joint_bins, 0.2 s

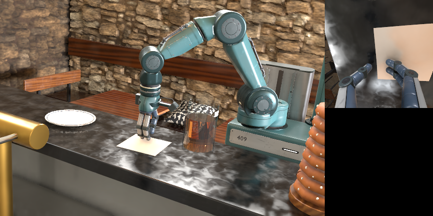R joints 1 53 22 104 -6 57 -56, 366 -268 16, -10 -1 -99, 99 9 -10, 28, tips 0 -22 122, 10 21 123, -10 21 123. Torso joints 888. Camera 1353 292 435, -85 -45 -28, -49 87 9

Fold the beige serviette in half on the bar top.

129 131 128 129 129 127 126 69 128 128 128 128 128 128 128 128 128 128
